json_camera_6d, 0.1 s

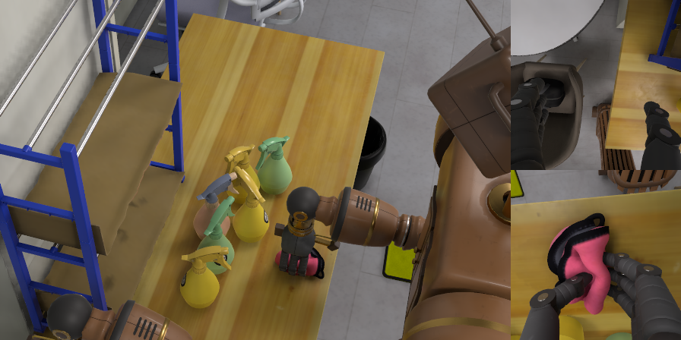R 97 224 1933, -4 64 77, -26 74 -63, 12, tips 0 -13 143, 23 13 145, 0 17 147, -23 12 145. L -318 395 1505, -4 65 76, 25 -73 63, 126, tips 0 76 145, 23 -74 147, 0 -74 147, -23 -74 147. Camera 1640, 4 -64 -76
{"right": {"position": [0.097, 0.224, 1.933], "rotation": [0.966, 0.222, -0.134, -0.256, 0.736, -0.626], "gripper": 0.012, "thumb": [0.000, -0.013, 0.143], "index": [0.023, 0.013, 0.145], "middle": [0.000, 0.017, 0.147], "ring": [-0.023, 0.012, 0.145]}, "left": {"position": [-0.318, 0.395, 1.505], "rotation": [-0.966, -0.221, 0.134, 0.255, -0.731, 0.633], "gripper": 0.126, "thumb": [0.000, 0.076, 0.145], "index": [0.023, -0.074, 0.147], "middle": [0.000, -0.074, 0.147], "ring": [-0.023, -0.074, 0.147]}}

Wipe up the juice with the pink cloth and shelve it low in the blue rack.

{"right": {"position": [0.094, 0.236, 1.924], "rotation": [0.966, 0.221, -0.136, -0.256, 0.734, -0.629], "gripper": 0.000, "thumb": [0.000, 0.004, 0.135], "index": [0.023, 0.005, 0.142], "middle": [0.000, 0.004, 0.143], "ring": [-0.023, 0.004, 0.142]}, "left": {"position": [-0.318, 0.395, 1.506], "rotation": [-0.966, -0.220, 0.134, 0.255, -0.732, 0.632], "gripper": 0.126, "thumb": [0.000, 0.076, 0.145], "index": [0.023, -0.074, 0.147], "middle": [0.000, -0.074, 0.147], "ring": [-0.023, -0.074, 0.147]}}
